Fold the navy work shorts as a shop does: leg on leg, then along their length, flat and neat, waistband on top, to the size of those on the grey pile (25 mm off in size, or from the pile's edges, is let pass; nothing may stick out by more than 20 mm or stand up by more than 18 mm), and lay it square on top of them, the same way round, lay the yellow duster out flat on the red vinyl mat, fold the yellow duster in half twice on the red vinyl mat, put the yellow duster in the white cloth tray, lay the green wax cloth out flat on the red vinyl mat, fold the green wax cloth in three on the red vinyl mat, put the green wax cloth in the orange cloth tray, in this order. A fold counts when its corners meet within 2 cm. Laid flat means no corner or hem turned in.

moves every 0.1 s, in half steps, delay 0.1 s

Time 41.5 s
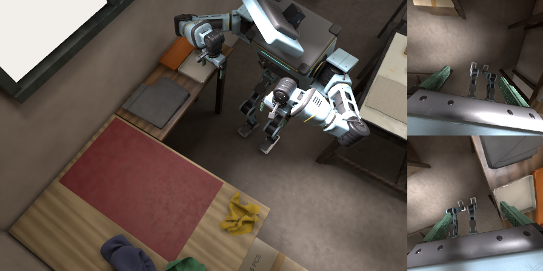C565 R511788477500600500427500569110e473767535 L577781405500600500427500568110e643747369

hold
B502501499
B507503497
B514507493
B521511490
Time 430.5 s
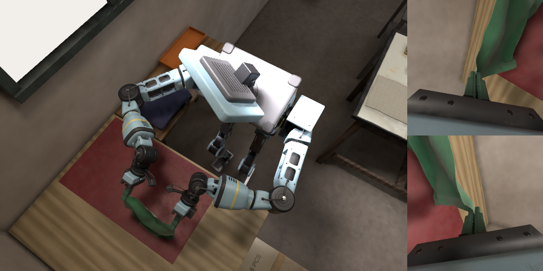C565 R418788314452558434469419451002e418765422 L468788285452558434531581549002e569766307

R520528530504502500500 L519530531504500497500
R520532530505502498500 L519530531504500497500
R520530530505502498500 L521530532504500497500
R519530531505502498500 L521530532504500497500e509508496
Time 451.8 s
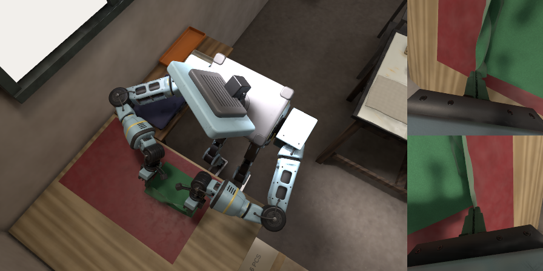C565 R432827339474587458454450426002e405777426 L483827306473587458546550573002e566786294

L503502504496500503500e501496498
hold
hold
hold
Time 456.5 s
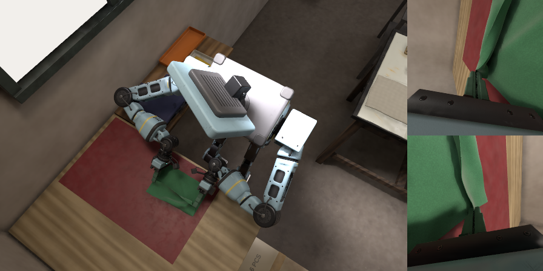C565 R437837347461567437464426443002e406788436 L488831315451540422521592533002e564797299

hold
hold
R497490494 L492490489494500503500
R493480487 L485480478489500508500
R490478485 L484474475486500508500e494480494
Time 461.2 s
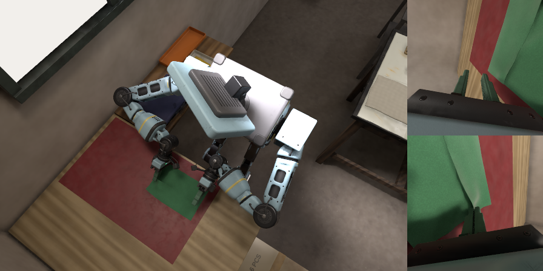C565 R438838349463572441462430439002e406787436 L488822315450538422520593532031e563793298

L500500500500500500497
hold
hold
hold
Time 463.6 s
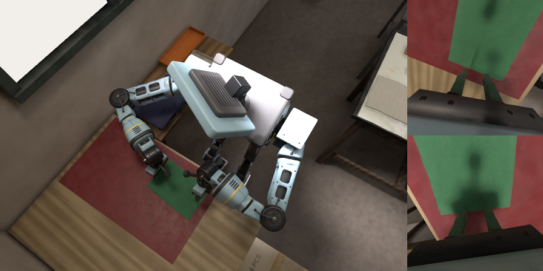C565 R444835358499600498447498415038e405777425 L494827326485596476551528581040e565783294

hold
hold
hold
hold
R503500506 L505502507504500497503
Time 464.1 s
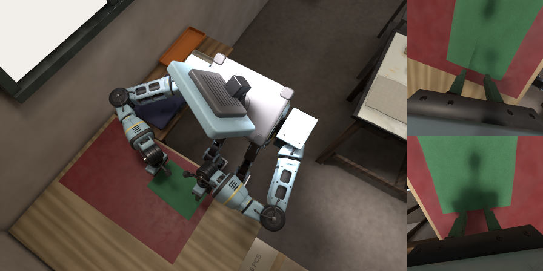C565 R445834359499600498447498415038e405777426 L494828326485596477551528581040e565784294

R508498514 L510506515510500494500
R513496521 L516512525514500492494
R518496526 L521516532518500489500
R518496529 L522516535518500487500
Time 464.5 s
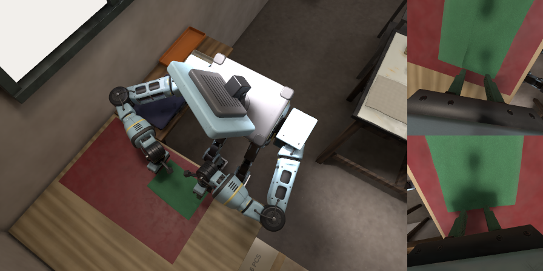C565 R447834362499600498447498415038e404777427 L497830330490598485552518583037e565785295

R518494529 L520514534518500487500
R514496524 L517510528515500490500
R511498518 L512508520511500492500
R506500510 L506504510
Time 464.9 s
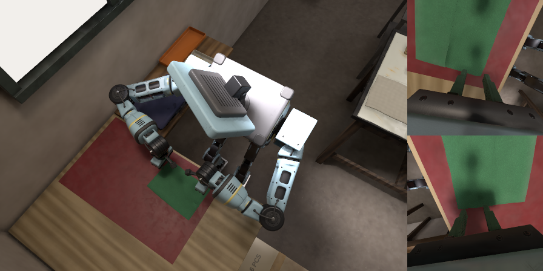C565 R450833368499600498447498415038e404777430 L501832337498600497553504585037e565789296

hold
R500500500
hold
R502502501 L500502500
R509512508500506500500 L503514499500504500500
R521524516500510500500 L505526498500510500500
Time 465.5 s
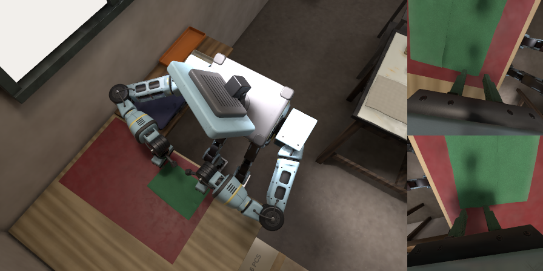C565 R451833369499600498447498415038e404777431 L501833338499600498553502585037e565790296

R525530521500512500500 L506530497500512500500
R522528519500512500500 L505528496500512500500
R514522512 L502522497500508500500
R505516503 L501514498
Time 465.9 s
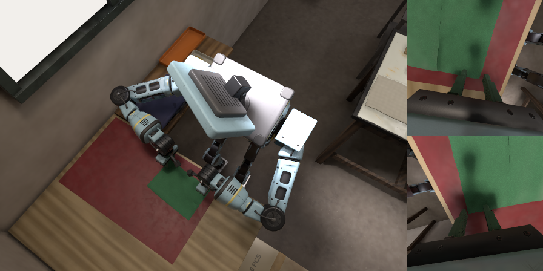C565 R456839373499600498440498420038e405780431 L503839337499600499560502580037e567792296

R500512500 L500512500
R498510499 L500510500
L500506500
hold
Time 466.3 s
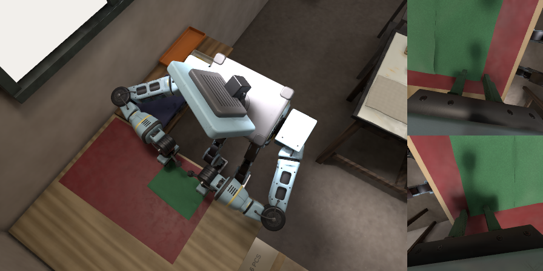C565 R456841373499600498439498420037e405782431 L503841337499600498561502579037e568793296

R500506500503502499495 L500506500501500498495
hold
hold
R499508502501500498497
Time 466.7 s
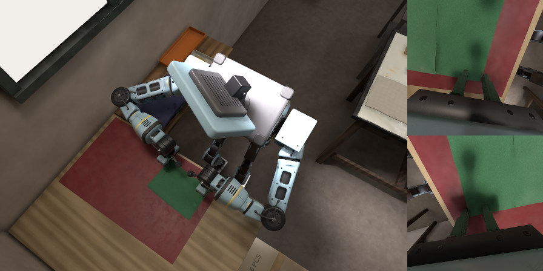C565 R456841373499600498439498421032e405782431 L503841337499600498561502579032e568793296

hold
hold
R501506503503500499497 L502506501503500499494
hold
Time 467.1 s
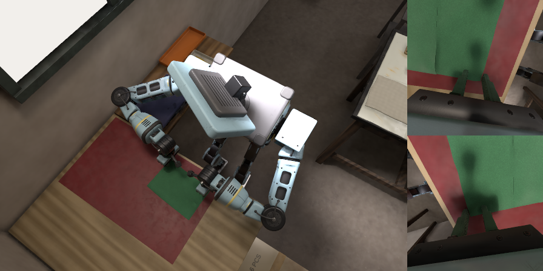C565 R456841373499600498439498421030e405782431 L503841337499600498561502579032e568793296

L502506501501500498500
hold
hold
R501508503501500498494 L503506504501500498495
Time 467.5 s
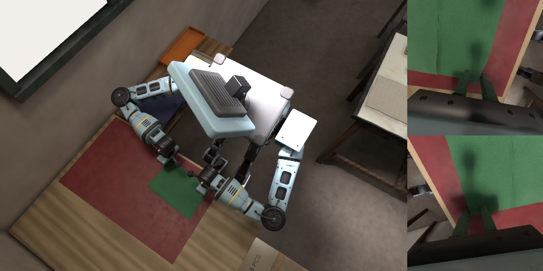C565 R456841373499600498439498421027e405782431 L502841337498600498561502579026e568793296

hold
hold
R501508503503500499494 L502506501501500498494
hold
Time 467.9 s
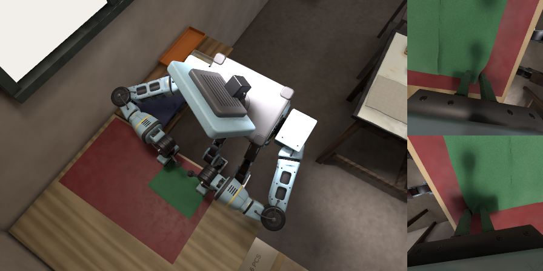C565 R456841373499600498439497421021e405782431 L503841337499600498561502579022e568793296

R501508503503500499494 L502506501503500499494
hold
hold
R501508503501498498497 L502506501501500498497
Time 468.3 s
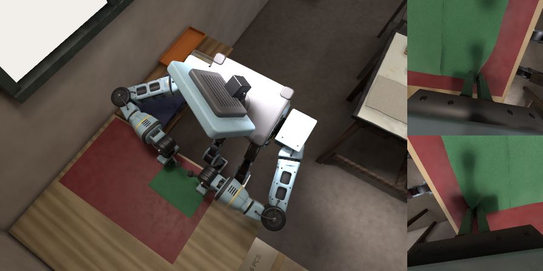C565 R456841373498600498439498421011e405782431 L503841337498600499561502579010e568793296

R501508503501498498497
hold
L502506501500500500495
hold
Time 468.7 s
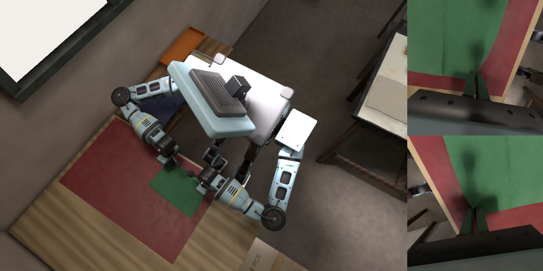C565 R456841373499600498439497420008e405782431 L502841337498600499561502579004e568793296

hold
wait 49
R501508503503502499504
hold
R499508502500500500503
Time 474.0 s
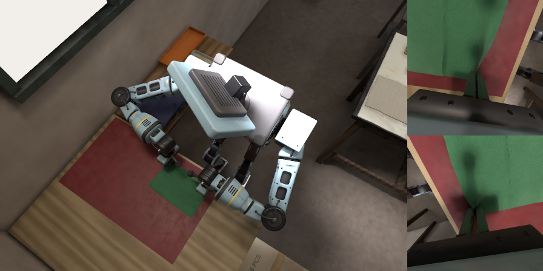C565 R456841373499600498439498421012e405782431 L502841337498600498561503579002e568793296

R502508505
R502506505501500498506
R502506508503500499500e500496500
R502506505
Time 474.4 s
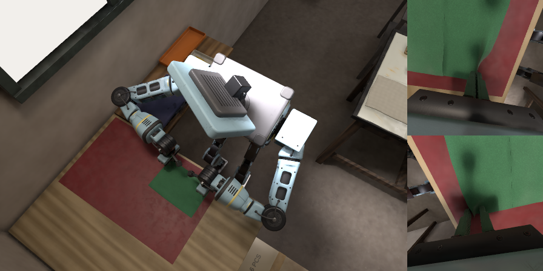C565 R457841374499600498439498421021e405782431 L503841337498600498561503579002e568793296

hold
hold
R501500503
R499496502501500498495
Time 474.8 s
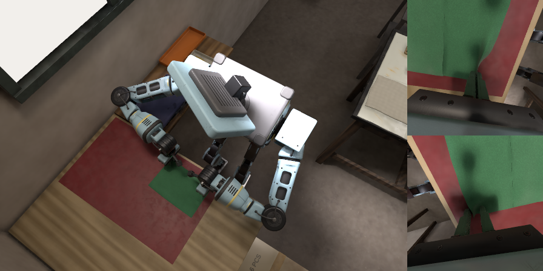C565 R457841374499600498439498421021e405781431 L502841337498600498561502579002e568793296

R498494499
hold
hold
R500502500502500501494
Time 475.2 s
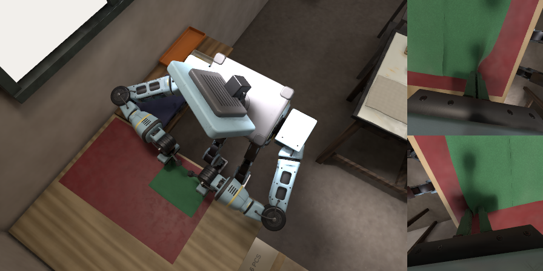C565 R457840374499600498439498421016e405781431 L502841337498600498561502579002e568793296

hold
R500500500500500500500
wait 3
R500500500500500500503
hold
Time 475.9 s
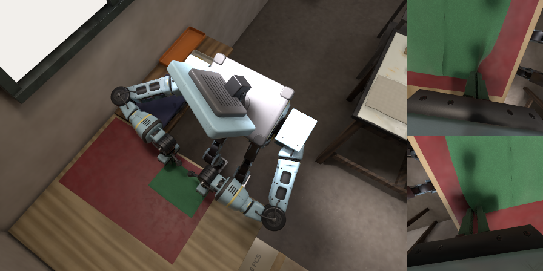C565 R457840374499600499439498421010e405781431 L502841337498600498561502579002e568793296

R500500500500500500494
hold
hold
R500502500500500500495
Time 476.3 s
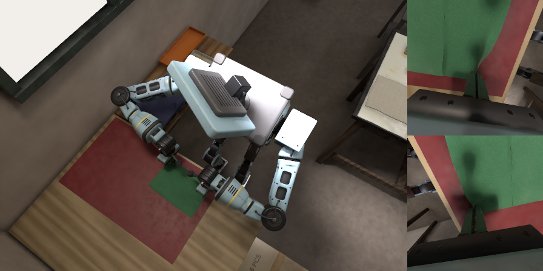C565 R457840374499600499439498421004e405781431 L502841337498600498561502579002e568793296

hold
R500500500
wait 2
R499488497501496498500 L500492500502496497500
R498476495504494497500 L499480497505492496500
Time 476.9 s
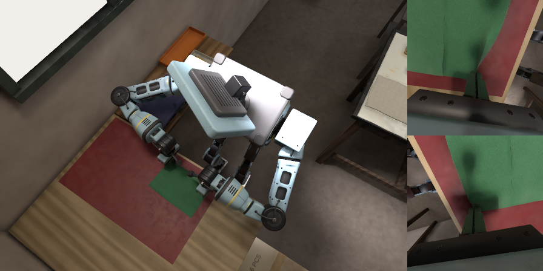C565 R457840374499600499439499420002e405781431 L503841337498600499561502579002e568793296

R495472493508496493500 L496474495507494495500
R493474492512498491500 L495478493508498493500
R491476491515500490500 L493480492508500493500
R491476491515500490500 L495482493508500493500
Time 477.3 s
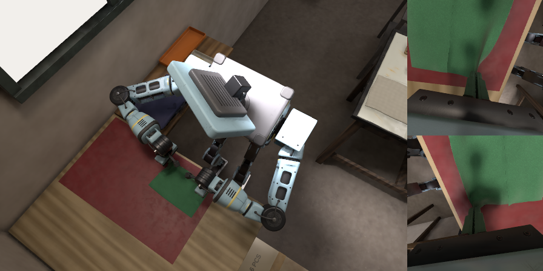C565 R456834373504600506442507419002e404778430 L502836335503600504558495581002e567791296

R496486495508500493500 L497490496
R499496497504500497500 L498496499
hold
R500500500
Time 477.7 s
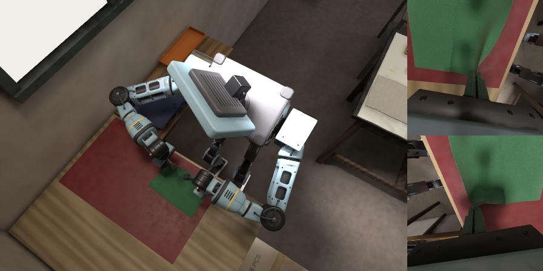C565 R455831371508599511442514420002e404777427 L501834335505600507558491581002e566790296

R498498499501500498500 L501498498503500499500
R491490491511500492500 L496490491510500494500
R484480480519500486500 L489480482515500490500e489482496
R481474473523500483500 L485474478517502486500e482468495
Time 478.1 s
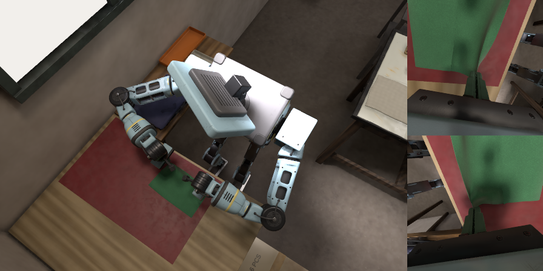C565 R454830370512598517443521421002e405777426 L501832334508599512558486580002e566790296

R480472475524502481500 L485474478519502486500e482462495
R482478474524502481500 L485480478519500486500
R484486475526500482500e511496456 L485488478520500484500e477478503
R482490474526498482500e513488452 L483490477522500485500e473472503
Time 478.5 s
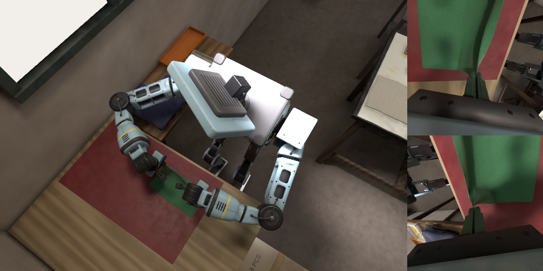C565 R450825364526590534447543427002e406776418 L497827329519595526556468577002e562783295

R481492476523500483500e514484455 L483490477519500486500e474472506
R490494485515500490500 L490494485512500491500
hold
R502500501500500500500 L502500501
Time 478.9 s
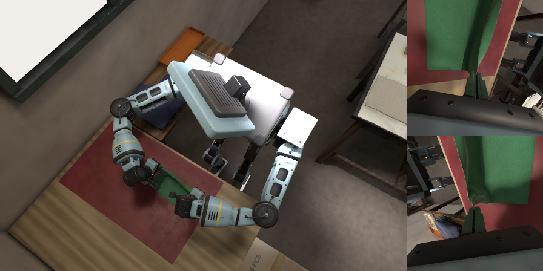C565 R447823360534582547452558434002e409773409 L494826325527589537553454572002e557778296

hold
hold
R491508488505500496500e505492482 L492506489505500496500
R483512477511500492500e512488466 L485510478509500491500e476492510
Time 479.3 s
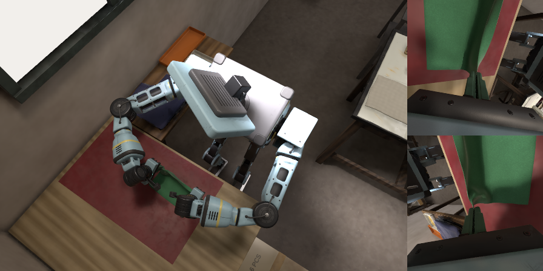C565 R447823360534582547452558434002e409773409 L494826324527589537553454572002e557778296

R482512471515500490500e517488457 L481514473512500491500e468484512
R482512471512500491500e521490454 L479512472511500492500
R483518477510500494500e522492460 L483516477508500493500
R484522480507500495500e523496463 L486520481507500495500
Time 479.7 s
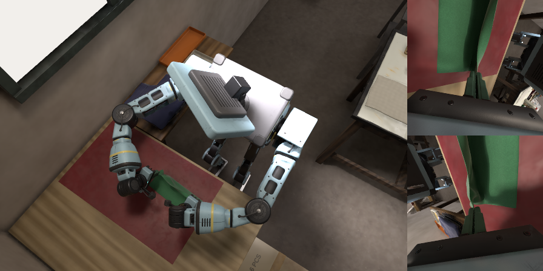C565 R443826354540574554456567440002e413771401 L490828319532583545549445567002e550777299

R484526480507500495500 L487524482506500494500
R486524481507500495500 L488524484505500496500
R491514488 L491514491504500497500
hold
